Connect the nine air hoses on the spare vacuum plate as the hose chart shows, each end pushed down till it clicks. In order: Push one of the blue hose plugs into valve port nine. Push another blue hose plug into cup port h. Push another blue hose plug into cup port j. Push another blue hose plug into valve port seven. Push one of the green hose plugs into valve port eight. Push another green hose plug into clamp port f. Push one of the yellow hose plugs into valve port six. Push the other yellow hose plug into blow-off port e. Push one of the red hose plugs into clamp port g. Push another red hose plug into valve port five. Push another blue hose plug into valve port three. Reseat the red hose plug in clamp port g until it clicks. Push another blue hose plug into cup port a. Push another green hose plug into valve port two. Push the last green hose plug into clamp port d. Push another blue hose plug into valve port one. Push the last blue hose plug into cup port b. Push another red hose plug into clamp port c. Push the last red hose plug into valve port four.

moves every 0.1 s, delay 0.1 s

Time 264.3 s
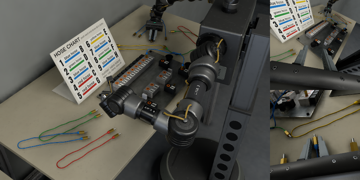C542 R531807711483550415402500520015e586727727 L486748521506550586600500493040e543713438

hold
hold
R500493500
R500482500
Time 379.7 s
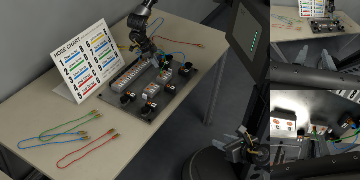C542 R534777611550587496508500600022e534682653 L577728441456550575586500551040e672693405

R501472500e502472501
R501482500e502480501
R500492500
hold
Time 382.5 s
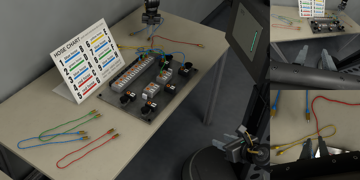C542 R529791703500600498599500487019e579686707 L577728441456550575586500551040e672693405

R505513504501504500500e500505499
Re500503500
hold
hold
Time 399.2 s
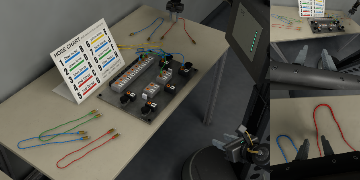C542 R571803770500600500591500459034e593703711 L577728441456550575586500551040e672693405

R498477491
R499488495
hold
hold
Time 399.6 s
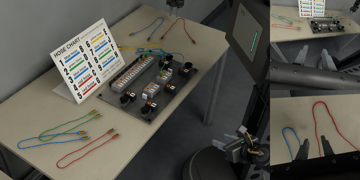C542 R570793767500600500591500459034e596692714 L577728441456550575586500551040e672693405

hold
hold
R496498495502496499506
R490497490504491499500
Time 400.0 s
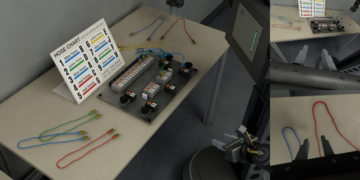C542 R570793767500600500591500459034e596692714 L577728441456550575586500551040e672693405

R480496482507484498500
R473494476510479497500
R466492470512474497500
R463490469514471498500
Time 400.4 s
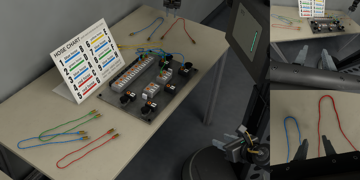C542 R564791761502600509597500477040e598689715 L577728441456550575586500551040e672693405

R461490468515470500500
R460490468515470502500
R459490467514470503500
R458490466513470505500
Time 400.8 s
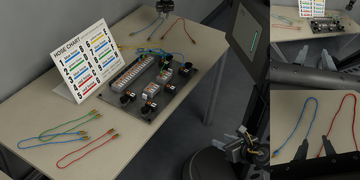C542 R549787748495596528598500518040e601687716 L577728441456550575586500551040e672693405

R458490465513470506500
R458489465512470507500
R457488464511470509500
R458488464510470510500
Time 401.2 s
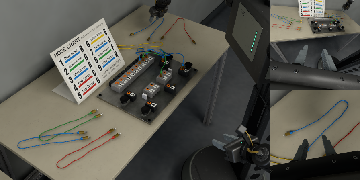C542 R532783735474589539583500556040e601686716 L577728441456550575586500551040e672693405

R458488462510470511500
R458488462509470512500
R457489460507469513500
R457489460505469514500
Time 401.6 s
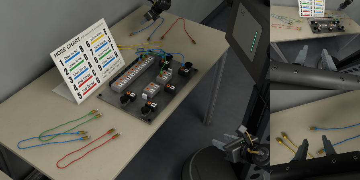C542 R517779722451579536558500581040e601687716 L577728441456550575586500551040e672693405

R457489459504469515500
R458489459503470515500
R461492459501470515500
R463497462500472514500
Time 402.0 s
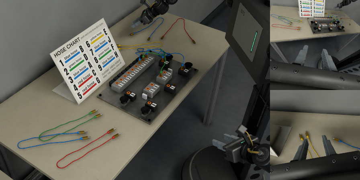C542 R499774704424564512516500599040e597689715 L577728441456550575586500551040e672693405

R471511469499477512500
R479527477499483509500
R489543487499490505500
R496550495e471532479
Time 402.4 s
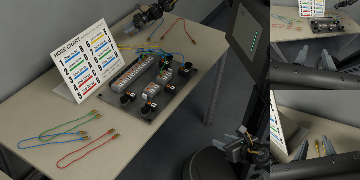C542 R487776692416553488486500599040e587695710 L577728441456550575586500551040e672693405

R500544499
R501530500
R501516500
hold
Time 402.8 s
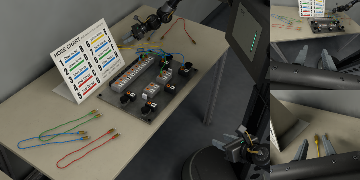C542 R485794690415550483480500598040e578706703 L577728441456550575586500551040e672693405

hold
hold
R498502500500500500488
R495504499
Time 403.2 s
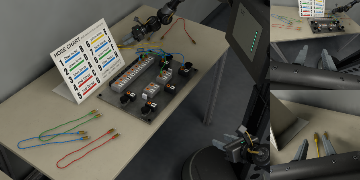C542 R485796690415550483480500598040e577708702 L577728441456550575586500551040e672693405

R490507497500501500500
R485510496
R483514496500502500500
R482517496
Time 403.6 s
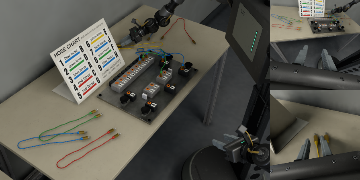C542 R481799689415550483481500598028e575711700 L577728441456550575586500551040e672693405

R484517496
R487516497501501500500
R492512498
R495508499
